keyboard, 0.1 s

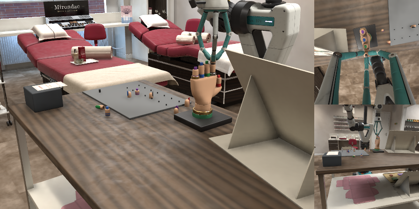R 177 213 1062, -1 100 -2, 11 2 99, 12, tips 0 -14 198, 10 5 198, -10 6 197. Base. Camera 1285, -1 33 94, 100 2 0

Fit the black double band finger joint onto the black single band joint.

> f1 x12
